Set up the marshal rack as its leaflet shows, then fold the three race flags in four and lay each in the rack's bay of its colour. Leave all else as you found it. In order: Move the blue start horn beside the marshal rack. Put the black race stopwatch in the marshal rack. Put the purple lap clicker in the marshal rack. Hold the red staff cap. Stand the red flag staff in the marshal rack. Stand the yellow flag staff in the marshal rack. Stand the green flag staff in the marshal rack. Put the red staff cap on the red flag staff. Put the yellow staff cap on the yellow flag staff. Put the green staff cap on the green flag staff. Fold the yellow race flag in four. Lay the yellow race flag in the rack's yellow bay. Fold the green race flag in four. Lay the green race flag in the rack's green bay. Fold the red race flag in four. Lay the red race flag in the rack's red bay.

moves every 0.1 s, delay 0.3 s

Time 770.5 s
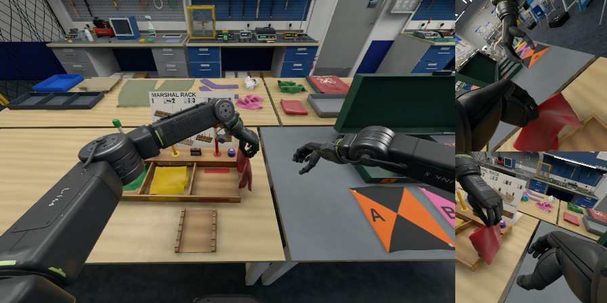C546 R556602339458590492501509600044t512511605i518567605m503568605r489568602l477569592e623550262 L517611357499600500400499503000t513464603i518452605m504452605r490456603l476455592e438567311 E500545

L472513498
L466512498
L465512499
L466513500
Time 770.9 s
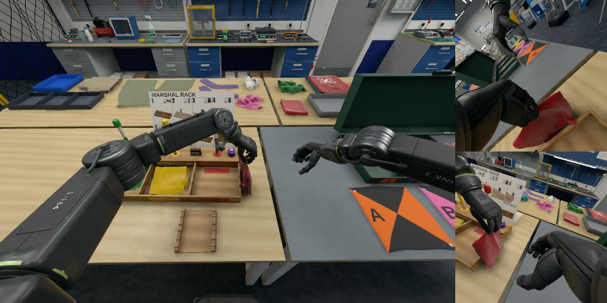C546 R556602339458590492501509600044t512511605i518567605m503568605r489568602l477569592e623550262 L512618356500600501400500503000t513464603i518452605m504452605r490456603l476455592e435571310 E500545

L469516500
L471517500
L473517500e486506494
L477514500
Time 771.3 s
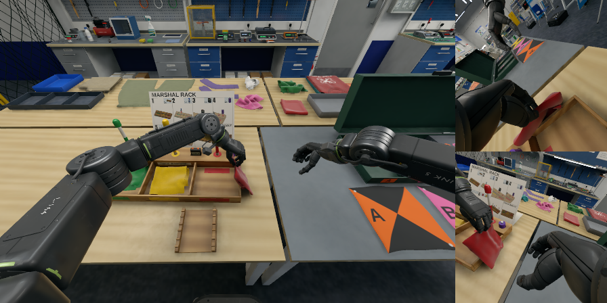C546 R556602339458590492501509600044t512511605i518567605m503568605r489568602l477569592e623550262 L503622357500600501400500503000t513464603i518452605m504452605r490456603l476455592e427574308 E500545

L481510501
L488506500
hold
hold
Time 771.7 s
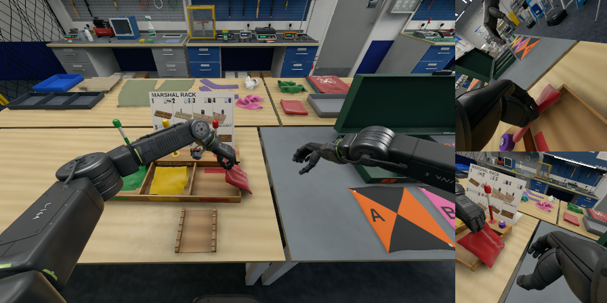C546 R556602339458590492501509600044t512511605i518567605m503568605r489568602l477569592e623550262 L495628357500600501400500503000t513464603i518452605m504452605r490456603l476455592e423576306 E500545

hold
L499499499
hold
hold
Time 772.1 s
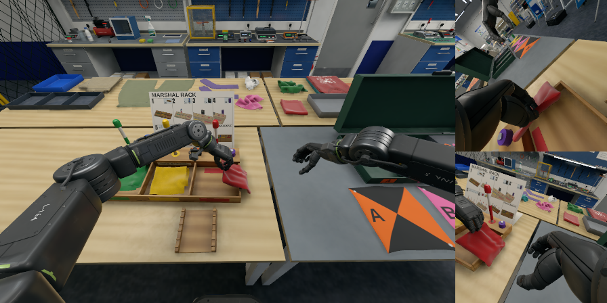C546 R556603339458590492501509600044t512511605i518567605m503568605r489568602l477569592e623550262 L494628357500600501400500503000t513464603i518452605m504452605r490456603l476455592e422576306 E500545

L495502498
L491505498
L485509498
L481511499499500499500
L478513501
L476514502
L476514501
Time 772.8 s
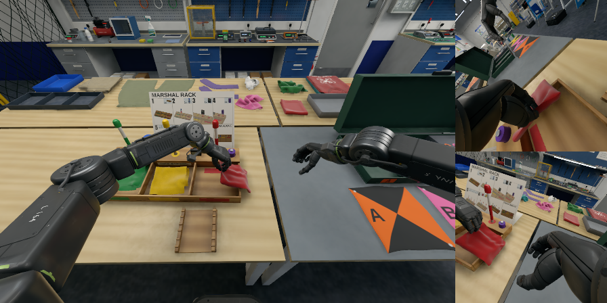C546 R556602339458590492501509600044t512511605i518567605m503568605r489568602l477569592e623550262 L491631357500600501400500503000t513464603i518452605m504452605r490456603l476455592e420577305 E500545

L476514499
L475514499
L474513498
L473513499
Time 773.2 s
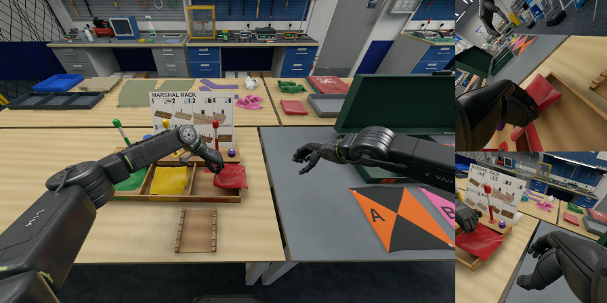C546 R556603339458590492501509600044t512511605i518567605m503568605r489568602l477569592e623550262 L484635358500600500400500503000t513464603i518452605m504452605r490456603l476455592e417580302 E500545

L474513499
L476515499
L479515499e496503497
L483514499
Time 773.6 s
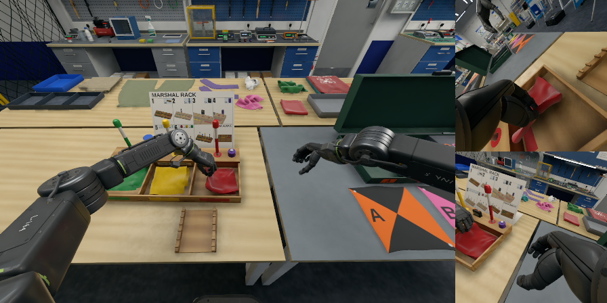C546 R556602339458590492501509600044t512511605i518567605m503568605r489568602l477569592e623550262 L476640358500600500400500503000t513464603i518452605m504452605r490456603l476455592e413582300 E500545

L488511499
L493507499
hold
hold
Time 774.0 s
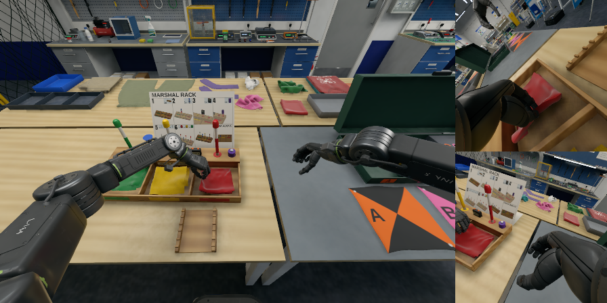C546 R556602339458590492501509600044t512511605i518567605m503568605r489568602l477569592e623550262 L470644358500600500400500503000t513464603i518452605m504452605r490456603l476455592e412583299 E500545

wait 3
L500500498
L500502498
L500504499500500501500
L500505500
